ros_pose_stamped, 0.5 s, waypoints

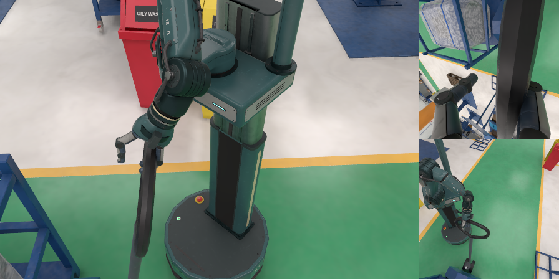R 454 144 1301, 44 -29 -85, -59 62 -52, 32, tips 0 -25 122, 10 22 123, -10 22 123. Camera 709 578 1876, -52 -46 -73, -67 75 1
pose: {position: {x: 0.4536, y: 0.1437, z: 1.3014}, orientation: {x: -0.369, y: 0.888, z: -0.229, w: 0.152}}
gripper: {position: 0.0321}
thumb: {thumb_x: 0.0000, thumb_y: -0.0246, thumb_z: 0.1220}
index: {index_x: 0.0097, index_y: 0.0215, index_z: 0.1230}
middle: {middle_x: -0.0097, middle_y: 0.0222, middle_z: 0.1234}

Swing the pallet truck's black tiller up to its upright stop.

pose: {position: {x: 0.5205, y: 0.0764, z: 1.3114}, orientation: {x: -0.366, y: 0.902, z: -0.182, w: 0.134}}
gripper: {position: 0.0282}
thumb: {thumb_x: 0.0000, thumb_y: -0.0249, thumb_z: 0.1221}
index: {index_x: 0.0097, index_y: 0.0176, index_z: 0.1230}
middle: {middle_x: -0.0097, middle_y: 0.0176, middle_z: 0.1231}
